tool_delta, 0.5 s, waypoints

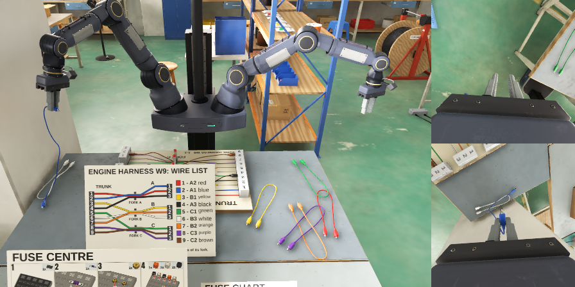R -602 517 1103, -20 97 -16, -32 -22 -92, 12. L 677 645 1332, 0 100 0, -92 0 -39, 23. Base. Camera 878, 0 52 85, 100 0 0

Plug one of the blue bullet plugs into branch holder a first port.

R485479412489500483489 L500500500500499500500 B500500500
